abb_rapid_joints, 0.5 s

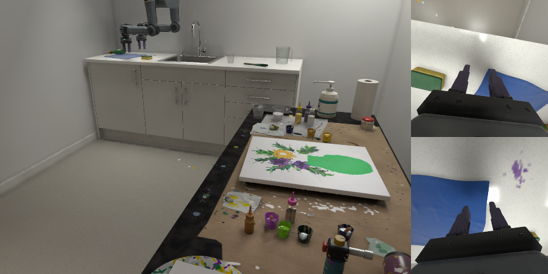R joints -10 0 -12 106 -18 -96 -64, 358 -141 253, 0 0 -100, -100 -8 0, 44. L joints -9 -4 -4 105 -42 -98 -47, 356 149 254, 0 0 -100, 100 -2 0, 44. Torso joints 771. Base. Camera -1359 2754 617, 30 -87 -39, -94 -33 0
T_ROB_R: MoveAbsJ [-9.8,0.0,-12.2,105.5,-18.1,-96.2,-64.3], vmax, fine, tool0;
T_ROB_R: g_MoveTo 44.4;
T_ROB_L: MoveAbsJ [-9.3,-4.2,-4.0,104.8,-41.6,-97.6,-46.6], vmax, fine, tool0;
T_ROB_L: g_MoveTo 44.0;
Set_torso [771.0];
Set_base [0.0,0.0,0.0];

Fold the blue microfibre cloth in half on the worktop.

T_ROB_R: MoveAbsJ [-9.7,0.0,-12.3,105.4,-18.1,-96.2,-64.2], vmax, fine, tool0;
T_ROB_L: MoveAbsJ [-9.2,-4.3,-3.9,104.7,-41.6,-97.7,-46.7], vmax, fine, tool0;
Set_base [6.3,11.5,-3.5];
